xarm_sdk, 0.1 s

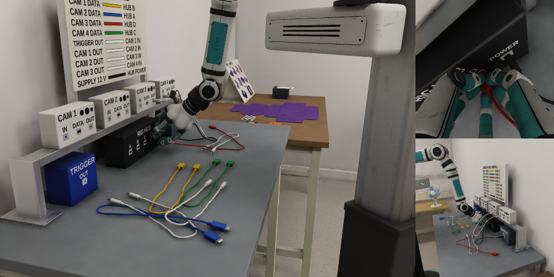R 631 293 55, 51 52 -69, -48 -49 -73, 20, tips 0 -14 146, 14 -5 147, 9 17 148, -10 17 148, -14 -5 146. Base. Camera -491 700 401, 85 -45 -29, -47 -88 0
arm.set_servo_cartesian([630.5, 292.8, 54.7, -133.2, 0.2, -44.4])
arm.set_gripper_position(105)
arm.move_thumb(0.0, -14.2, 146.5)
arm.move_index(13.8, -4.7, 147.0)
arm.move_middle(9.4, 17.0, 148.4)
arm.move_ring(-9.6, 17.3, 148.4)
arm.move_little(-14.0, -4.8, 146.4)
base.move(0.0, 0.0, 0.0)

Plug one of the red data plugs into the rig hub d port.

arm.set_servo_cartesian([637.3, 298.2, 56.9, -132.2, 0.0, -44.3])
arm.set_gripper_position(21)
arm.move_thumb(0.0, -13.8, 146.5)
arm.move_index(13.6, -4.7, 146.9)
arm.move_middle(7.4, 7.0, 144.4)
arm.move_ring(-7.6, 6.3, 144.4)
arm.move_little(-13.3, -4.9, 146.8)
base.move(0.1, 0.1, 0.0)
